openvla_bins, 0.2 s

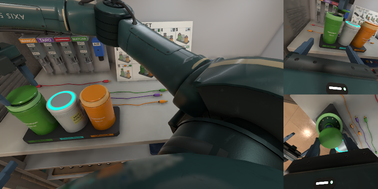R -355 -9 378, 0 70 72, 35 -67 66, 74. L -384 181 324, 1 -58 81, 100 1 -1, 105. Base. Head -48 46. Camera 485, 0 -70 -72

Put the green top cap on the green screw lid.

125 127 129 128 128 128 149 128 128 128 128 128 128 244 128 128 128 128 128
